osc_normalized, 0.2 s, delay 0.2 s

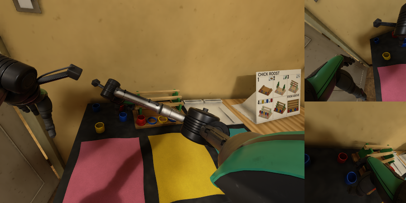R 630 -295 856, 12 6 -99, 37 -93 -1, 60, tips 15 9 124, 23 84 125, 6 84 125, -10 40 66, -21 39 59. L 539 -14 1006, 0 0 -100, -100 0 0, 96, tips 15 12 123, 21 -106 124, 4 -106 125, -13 -107 122, -28 -104 102. Base. Head -38 28. Camera 134 -56 1301, 62 -54 -56, -61 -79 9

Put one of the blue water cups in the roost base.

[-0.003, -0.003, -0.047, 0.000, 0.000, 0.000, -0.24, 0.000, 0.000, 0.000, 0.000, 0.000, 0.000, 0.000, 0.000, 0.000, 0.000, 0.000, 0.000, 0.000, 0.000, 0.000, 0.000, 0.000, 0.000, 0.000, 0.000, 0.000, -1.00, 0.000, 0.000, 0.000, 0.000, 0.000, 0.000, 0.000, 0.000, 0.000, 0.000, 0.000, 0.000, 0.000, 0.000, 0.000, 0.000, 0.000, 0.000, 0.000, 0.000]
